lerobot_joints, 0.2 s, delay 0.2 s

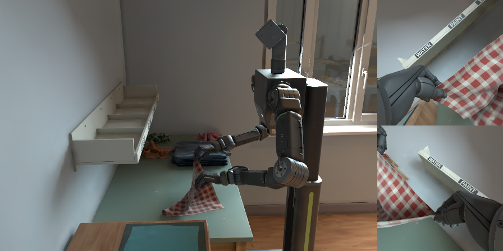R joints -22 21 -20 113 -33 -6 44, 422 -112 148, 64 25 -73, 67 27 69, 0, tips 12 36 105, 17 43 106, 4 38 105, -10 38 102, -23 40 92. L joints 5 53 -64 115 -64 -52 107, 422 168 147, 66 -11 -75, -74 12 -67, 0, tips 11 -33 106, 15 -45 106, 2 -43 107, -11 -38 102, -23 -40 91. Torso joints 844. Base. Camera 453 1501 867, 0 -95 -31, -100 0 -2
{"right_j1.pos": -22.1, "right_j2.pos": 21.3, "right_j3.pos": -19.5, "right_j4.pos": 112.9, "right_j5.pos": -32.7, "right_j6.pos": -5.6, "right_j7.pos": 44.3, "right_grip.pos": 0, "right_thumb_x.pos": 12.1, "right_thumb_y.pos": 36.4, "right_thumb_z.pos": 105.1, "right_index_x.pos": 16.7, "right_index_y.pos": 42.9, "right_index_z.pos": 105.6, "right_middle_x.pos": 4.3, "right_middle_y.pos": 37.9, "right_middle_z.pos": 105.0, "right_ring_x.pos": -10.4, "right_ring_y.pos": 38.4, "right_ring_z.pos": 102.3, "right_little_x.pos": -23.5, "right_little_y.pos": 39.6, "right_little_z.pos": 91.7, "left_j1.pos": 5.4, "left_j2.pos": 52.9, "left_j3.pos": -63.8, "left_j4.pos": 115.4, "left_j5.pos": -64.0, "left_j6.pos": -51.6, "left_j7.pos": 107.2, "left_grip.pos": 0, "left_thumb_x.pos": 11.2, "left_thumb_y.pos": -32.7, "left_thumb_z.pos": 106.1, "left_index_x.pos": 15.3, "left_index_y.pos": -44.8, "left_index_z.pos": 106.1, "left_middle_x.pos": 2.4, "left_middle_y.pos": -42.9, "left_middle_z.pos": 107.0, "left_ring_x.pos": -11.0, "left_ring_y.pos": -38.1, "left_ring_z.pos": 102.4, "left_little_x.pos": -23.3, "left_little_y.pos": -40.2, "left_little_z.pos": 91.3, "t1.pos": 844.0, "forward.pos": 0.0, "left.pos": 0.0, "turn_left.pos": 0.0}

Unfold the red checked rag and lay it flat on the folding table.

{"right_j1.pos": -12.5, "right_j2.pos": 29.8, "right_j3.pos": -24.5, "right_j4.pos": 118.9, "right_j5.pos": -25.1, "right_j6.pos": -16.3, "right_j7.pos": 46.2, "right_grip.pos": 0, "right_thumb_x.pos": 14.0, "right_thumb_y.pos": 52.5, "right_thumb_z.pos": 99.0, "right_index_x.pos": 16.3, "right_index_y.pos": 32.1, "right_index_z.pos": 101.2, "right_middle_x.pos": 4.2, "right_middle_y.pos": 34.8, "right_middle_z.pos": 103.4, "right_ring_x.pos": -10.4, "right_ring_y.pos": 39.1, "right_ring_z.pos": 102.3, "right_little_x.pos": -23.4, "right_little_y.pos": 39.6, "right_little_z.pos": 91.7, "left_j1.pos": 12.4, "left_j2.pos": 56.0, "left_j3.pos": -61.7, "left_j4.pos": 121.3, "left_j5.pos": -54.7, "left_j6.pos": -50.3, "left_j7.pos": 101.1, "left_grip.pos": 0, "left_thumb_x.pos": 14.4, "left_thumb_y.pos": -53.8, "left_thumb_z.pos": 98.9, "left_index_x.pos": 16.6, "left_index_y.pos": -31.8, "left_index_z.pos": 100.9, "left_middle_x.pos": 3.7, "left_middle_y.pos": -35.8, "left_middle_z.pos": 103.6, "left_ring_x.pos": -10.9, "left_ring_y.pos": -38.8, "left_ring_z.pos": 102.3, "left_little_x.pos": -23.2, "left_little_y.pos": -41.0, "left_little_z.pos": 91.3, "t1.pos": 843.3, "forward.pos": 0.0, "left.pos": 0.0, "turn_left.pos": 0.0}
